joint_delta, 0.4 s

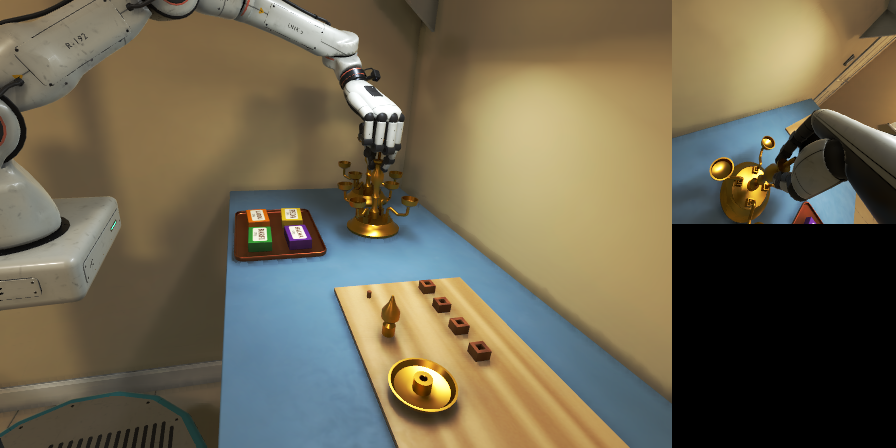R joints -24 48 58 -70 95 72, 771 151 174, 1 -6 -100, 38 -92 6, 2, tips 18 48 177, 27 80 178, 9 63 100, -14 58 89, -31 58 80. Torso joints 505. Base. Camera 393 -678 392, 29 87 -39, 95 -30 5

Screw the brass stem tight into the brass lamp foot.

R500501497499503497502t506497499i496504500m500500500r500500500l500500500 B500500500
